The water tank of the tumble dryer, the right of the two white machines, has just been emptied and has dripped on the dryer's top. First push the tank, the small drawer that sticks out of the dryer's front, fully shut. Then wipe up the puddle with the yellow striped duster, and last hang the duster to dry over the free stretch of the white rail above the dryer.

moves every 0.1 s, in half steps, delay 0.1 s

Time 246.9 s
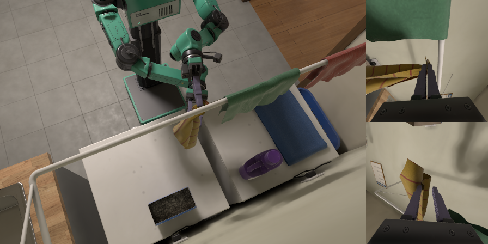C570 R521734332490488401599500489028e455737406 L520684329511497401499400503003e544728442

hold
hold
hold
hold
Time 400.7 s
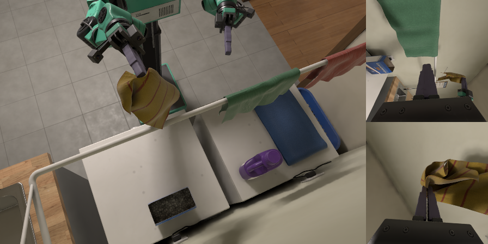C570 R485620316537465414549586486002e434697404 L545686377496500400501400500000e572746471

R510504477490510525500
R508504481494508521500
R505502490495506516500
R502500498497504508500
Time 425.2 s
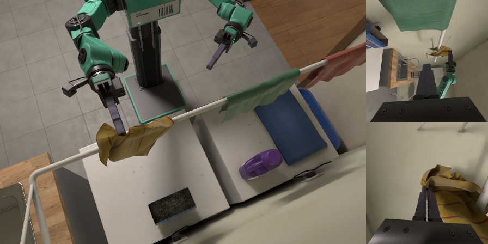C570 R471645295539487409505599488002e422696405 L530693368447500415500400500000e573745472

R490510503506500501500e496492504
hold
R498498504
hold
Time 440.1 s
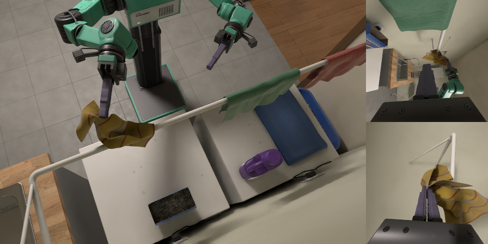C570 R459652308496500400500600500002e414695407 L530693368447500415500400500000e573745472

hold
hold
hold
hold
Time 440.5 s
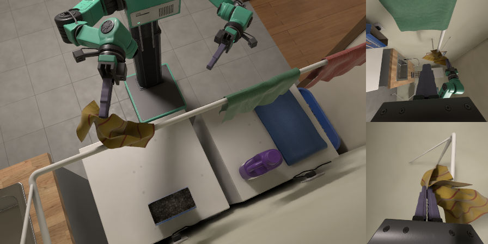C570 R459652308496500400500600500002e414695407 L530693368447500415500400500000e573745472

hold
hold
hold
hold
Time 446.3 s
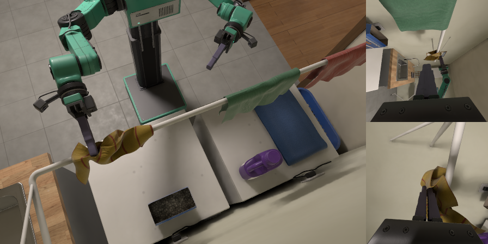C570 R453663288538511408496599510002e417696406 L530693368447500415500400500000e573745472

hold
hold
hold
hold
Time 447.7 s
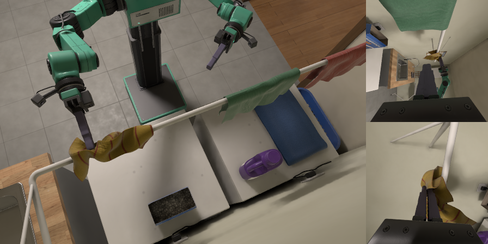C570 R450664293538511408496599510002e407699408 L529693368447500415500400500000e573745472

R490508519498498500500
R491512515496498498500
R493516513494500499500
R493518511494500499500
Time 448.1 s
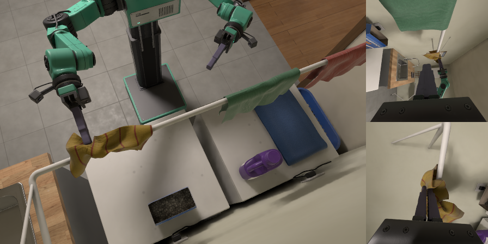C570 R448667296539508408497600508002e400703410 L530693368447500415500400500000e573745472

R493518509494500497500
R493516509496500496500
R497510506
R500502504498500500500
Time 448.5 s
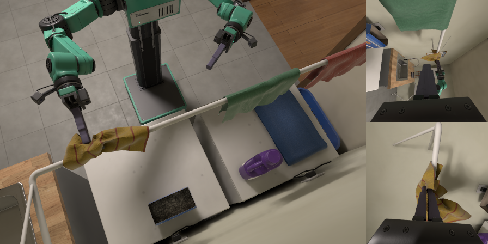C570 R446671297539504408499600504002e396706412 L529693368447500415500400500000e573745472

hold
hold
hold
hold
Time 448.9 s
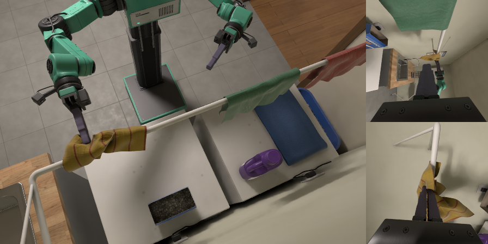C570 R446671297539504408499600503002e396706412 L530693368447500415500400500000e573745472

hold
R500496504
hold
hold
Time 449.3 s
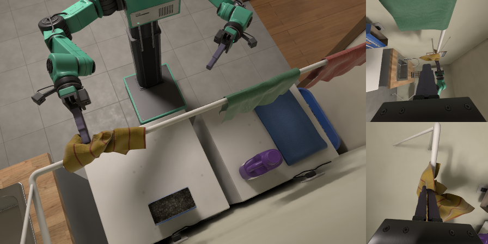C570 R446671297539504408499600503002e396706412 L529693368447500415500400500000e573745472

R502498504
hold
hold
hold
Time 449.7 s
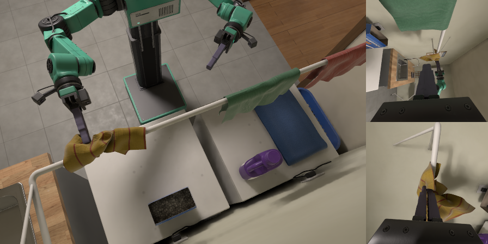C570 R446671297539504408499600503002e396706412 L530693368447500415500400500000e573745472

hold
hold
hold
hold
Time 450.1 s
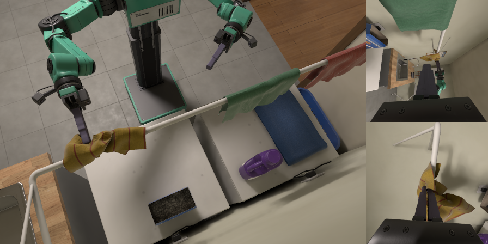C570 R446671297539504408499600503002e396706412 L530693368447500415500400500000e573745472

hold
hold
hold
hold
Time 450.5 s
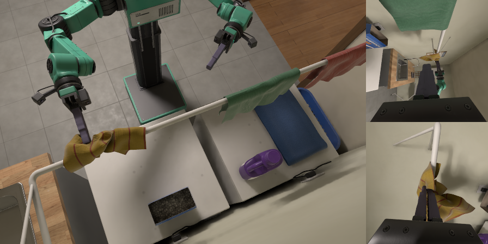C570 R446671297539504408499600503002e396706412 L530693368447500415500400500000e573745472

hold
hold
hold
hold
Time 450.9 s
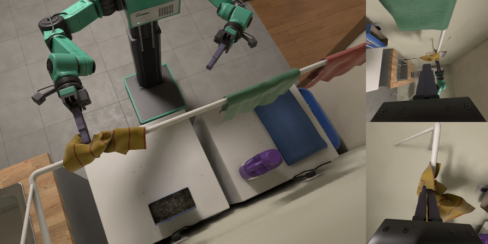C570 R446671297539504408499600503002e396706412 L530693368447500415500400500000e573745472

hold
R502488500
R504478496
R505476494
R507478491
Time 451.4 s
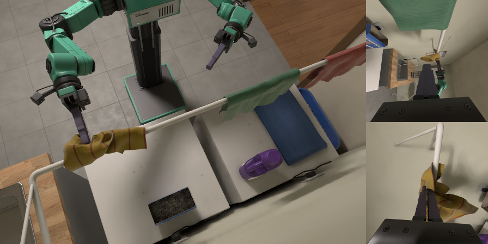C570 R446668296539504408499600503002e399704410 L529693368447500415500400500000e573745472

R507484487500500500500
R507490483502500502500
R506496481
R506498481
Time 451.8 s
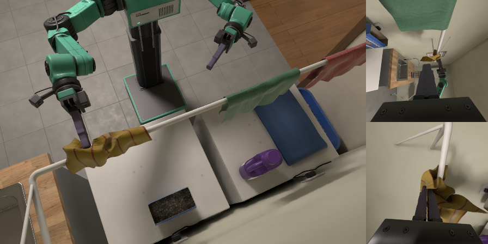C570 R448666292539505408498600504002e405701408 L530693368447500415500400500000e573745472

R506498481502502500500
R506498481
R508498481502500502500
R509498483
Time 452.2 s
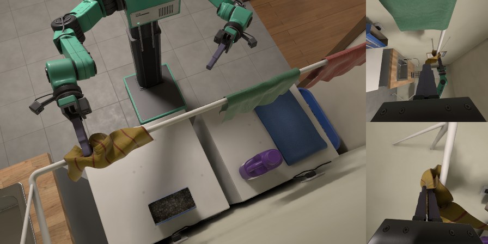C570 R449666287539506408498600506002e414698406 L530693368447500415500400500000e573745472

R505498494
hold
hold
hold
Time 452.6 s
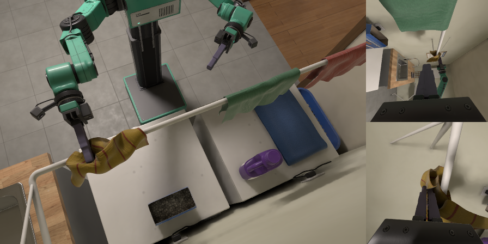C570 R451666284539507408497600506002e418697405 L530693368447500415500400500000e573745472

hold
hold
R502500506
hold
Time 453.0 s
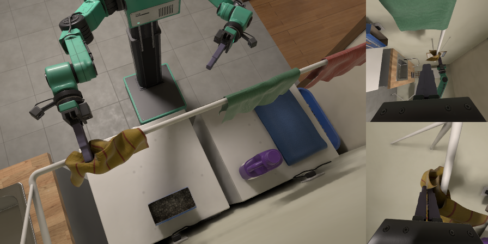C570 R450666285539507408497600506002e418697405 L530693368447500415500400500000e573745472

R500500506
hold
hold
hold
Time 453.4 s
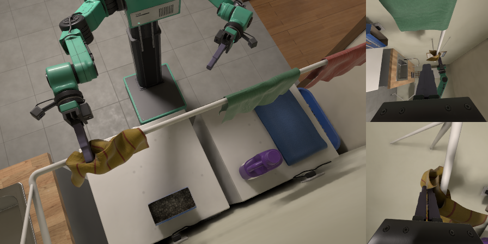C570 R450666285539507408497600506002e418698405 L530693368447500415500400500000e573745472

hold
hold
hold
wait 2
R513480513495500492500
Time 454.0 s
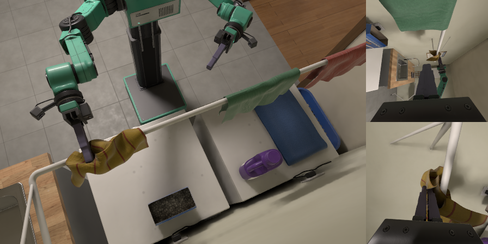C570 R450666285539507408497600506002e418698405 L530693368447500415500400500000e573745472

R527462516493500485500
R534454517489500483500
R536452517487498483500
R536452517488498481500e514494499
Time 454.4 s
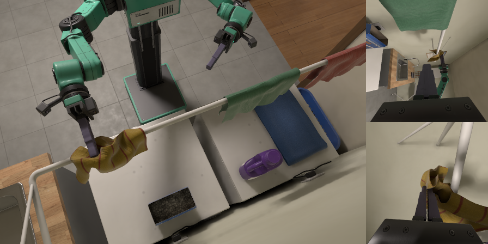C570 R457657287539496408509600499002e418698405 L530693368447500415500400500000e573745472

R536452517490498479500
R536454519490498479500
R534456519492496475500
R534458521496494470500
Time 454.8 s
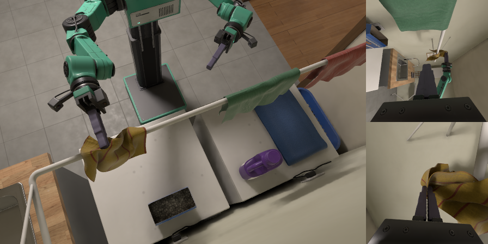C570 R464647290539484409526596494002e422697405 L530693368447500415500400500000e573745472

R534460521497494468500
R532462521499492466500
R532466521501490464500
R532466523501490466500
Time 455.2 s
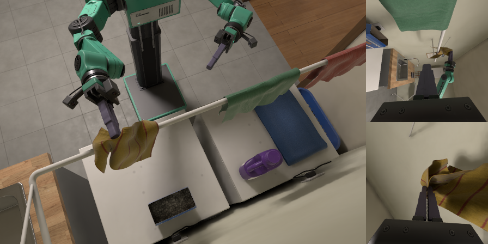C570 R472639293539474412549587496002e427698404 L530693368447500415500400500000e573745472

R530464524501492466500
R528464524503492464500
R530468522503490466500
R528472520503490466500
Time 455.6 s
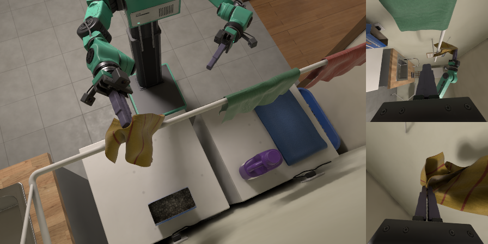C570 R479632297537466414570571502002e435698404 L530693368447500415500400500000e573745472

R524478518505488465500
R519486514509488467500
R515490515509488469500
R515492515509486469500
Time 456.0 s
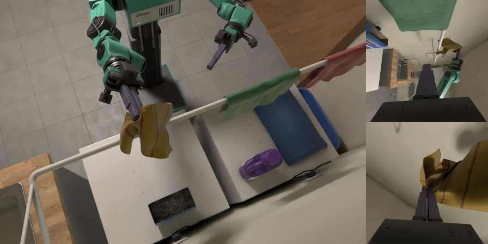C570 R484629300536462415585551513002e442698405 L530693368447500415500400500000e573745472

R515492515511486469500
R515492513511486469500
R517490515509486469500
R515490515509486469500
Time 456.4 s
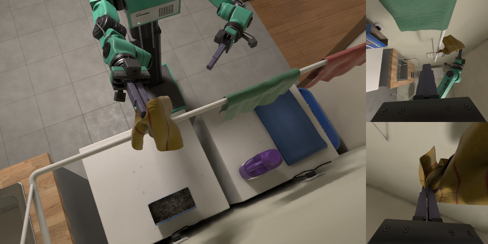C570 R488627301536461416592529526002e447697406 L530693368447500415500400500000e573745472

R513492515511488469500
R511494513510490475500
R507496511507492483500
R501498510503496490500
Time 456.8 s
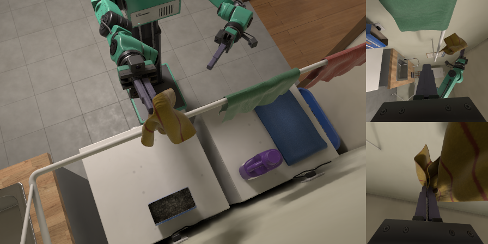C570 R491626303536460416593510535002e451695409 L530693368447500415500400500000e573745472

hold
hold
hold
hold
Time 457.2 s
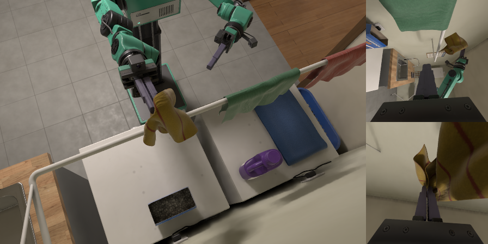C570 R491626303535460415593508535002e451695409 L530693368447500415500400500000e573745472

hold
hold
hold
hold
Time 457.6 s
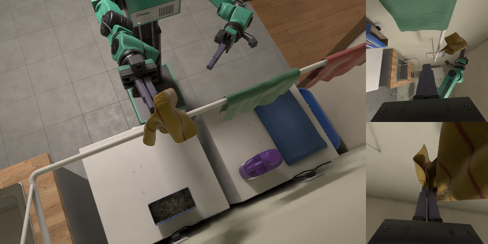C570 R491625303535460415593508535002e451695409 L530693368447500415500400500000e573745472

hold
hold
hold
hold
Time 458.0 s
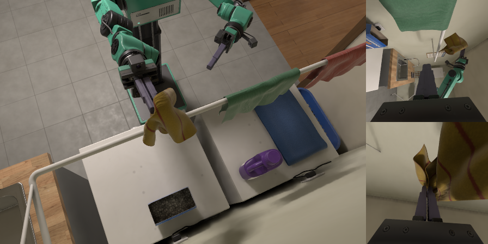C570 R491626303535460415593508535002e451695409 L530693368447500415500400500000e573745472

hold
hold
hold
hold
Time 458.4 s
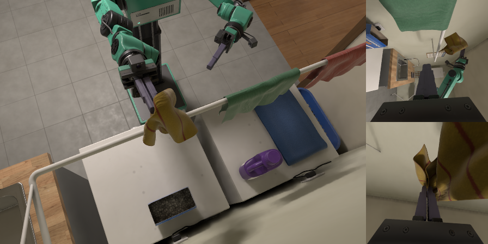C570 R491625303535460415593508535002e451695409 L530693368447500415500400500000e573745472

hold
hold
hold
hold
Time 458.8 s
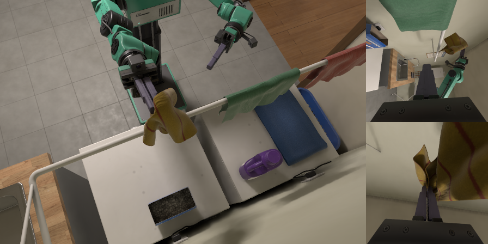C570 R491626303535460415593508535002e451695409 L530693368447500415500400500000e573745472

hold
hold
hold
R499492510500498494500
R503486516499496490500
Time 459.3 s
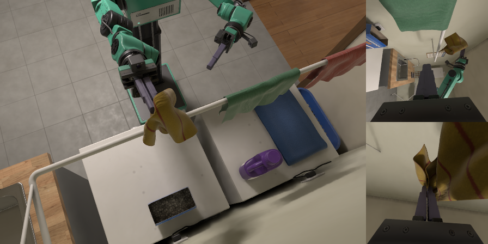C570 R491625303535460416593507535002e452694410 L530693368447500415500400500000e573745472

R506484520499494488500
R503488518499494490500
R499492514500498494500
hold
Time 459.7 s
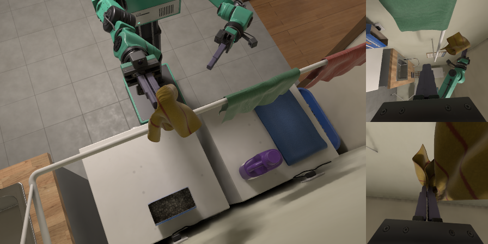C570 R493622305535457417592501539002e454692411 L530693368447500415500400500000e573745472

hold
hold
hold
hold
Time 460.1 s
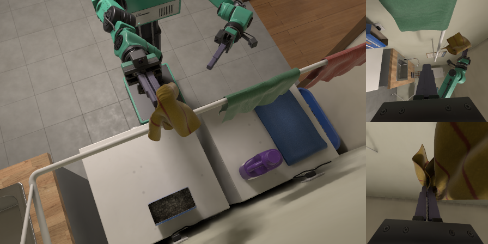C570 R493622305535457417592500539002e454692411 L530693368447500415500400500000e573745472

hold
hold
hold
hold
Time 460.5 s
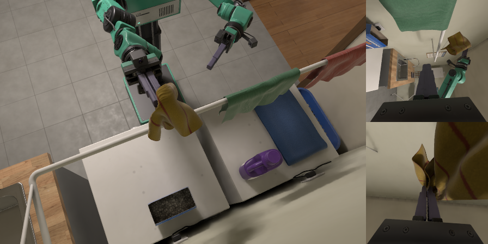C570 R493622305535457417592500539002e454692411 L530693368447500415500400500000e573745472

hold
hold
hold
hold
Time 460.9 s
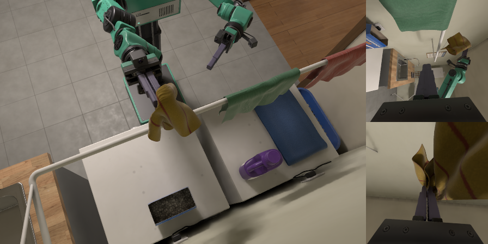C570 R493622305535457417592500539002e454692411 L530693368447500415500400500000e573745472

hold
hold
hold
hold
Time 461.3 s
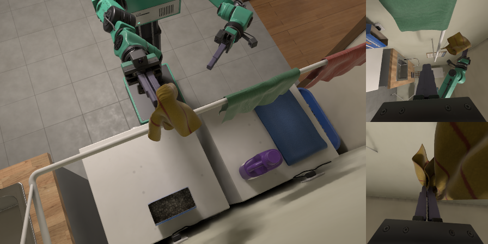C570 R493622305535457417592500539002e454692411 L530693368447500415500400500000e573745472

hold
hold
hold
hold
